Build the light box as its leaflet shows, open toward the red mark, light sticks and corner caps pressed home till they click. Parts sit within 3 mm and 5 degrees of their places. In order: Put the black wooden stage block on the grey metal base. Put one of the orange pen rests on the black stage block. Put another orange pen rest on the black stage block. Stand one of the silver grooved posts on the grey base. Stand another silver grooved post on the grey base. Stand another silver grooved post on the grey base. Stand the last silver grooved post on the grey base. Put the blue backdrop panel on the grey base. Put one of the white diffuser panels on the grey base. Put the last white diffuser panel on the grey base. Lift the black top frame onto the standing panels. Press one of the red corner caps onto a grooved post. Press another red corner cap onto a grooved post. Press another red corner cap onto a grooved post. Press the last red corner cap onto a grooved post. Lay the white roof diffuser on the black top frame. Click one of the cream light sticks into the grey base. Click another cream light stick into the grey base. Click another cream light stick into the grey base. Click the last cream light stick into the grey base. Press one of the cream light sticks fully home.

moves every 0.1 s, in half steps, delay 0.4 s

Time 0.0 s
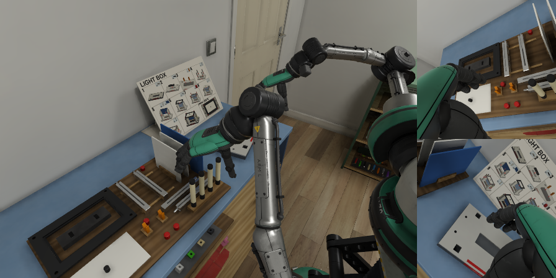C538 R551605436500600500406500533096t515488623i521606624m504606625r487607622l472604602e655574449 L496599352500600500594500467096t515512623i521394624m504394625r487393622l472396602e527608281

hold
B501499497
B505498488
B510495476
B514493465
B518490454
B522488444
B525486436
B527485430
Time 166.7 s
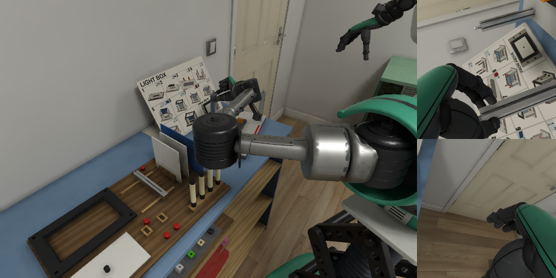C538 R638575485500600500453500588096t515488623i521606624m504606625r487607622l472604602e722536418 L505612464420547536459500409014t516468624i524438625m506439624r490457556l478458551e500576348

hold
hold
L501500498
L501502498
L501510498499500502500e499496502
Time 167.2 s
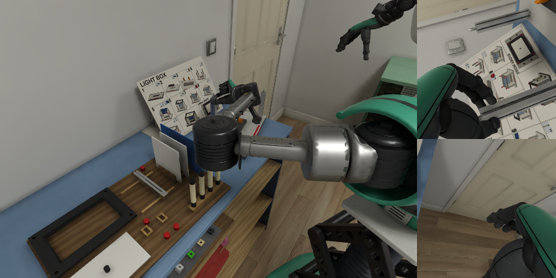C538 R638575485500600500453500588096t515488623i521606624m504606625r487607622l472604602e722536418 L505614464420547536459500409014t516468624i524439625m506439624r490457556l478458551e500577348

L501516498497500503500
L501518498
L501516498498498501500
L501514498
L501512498
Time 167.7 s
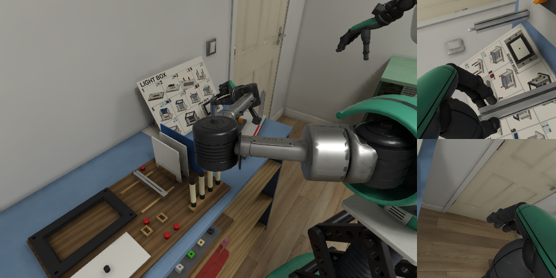C538 R638575485500600500453500588096t515488623i521606624m504606625r487607622l472604602e722536418 L505615463419547536459499409014t515468624i524439625m506439624r490457556l478458551e500577348

hold
L501502498
hold
hold
L500498500
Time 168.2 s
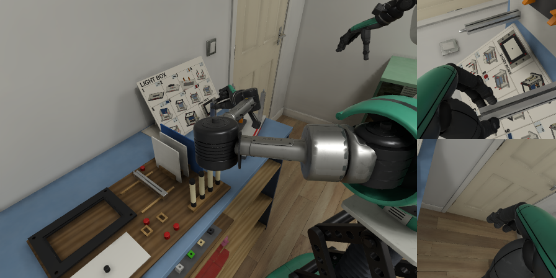C538 R638575485500600500453500588096t515488623i521606624m504606625r487607622l472604602e722536418 L504620463418547534460497408014t515468624i524439625m506439624r490457556l478458551e501578349

hold
hold
hold
hold
hold
hold
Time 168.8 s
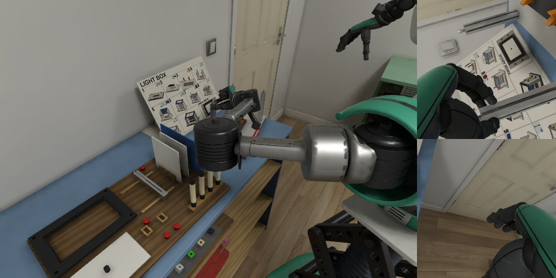C538 R638575485500600500453500588096t515488623i521606624m504606625r487607622l472604602e722536418 L504620463418547534460497408014t515468624i524439625m506439624r490457556l478458551e501578349

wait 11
Lt503476491
hold
hold
hold
hold
L500500500502500501500
hold
L500502500504498501500
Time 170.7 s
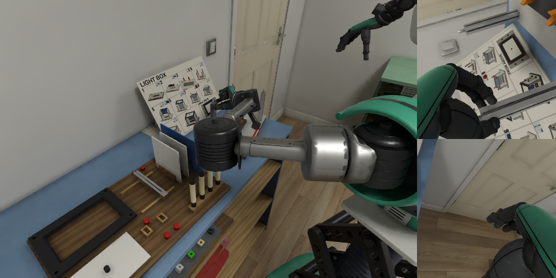C538 R638575485500600500453500588096t515488623i521606624m504606625r487607622l472604602e722536418 L504620463418547534460497408014t516468624i525439625m506439624r490457556l478458551e501578349

L500502500
L501502498502498501500
L501502498502498501500
hold
L502500501502500501500
hold
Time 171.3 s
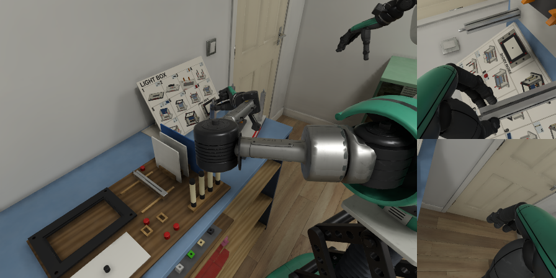C538 R638575485500600500453500588096t515488623i521606624m504606625r487607622l472604602e722536418 L504621463418546534461499408014t516468624i525439625m506439624r490457556l478458551e501579349

L500500500502500501500
hold
hold
L501498498
hold
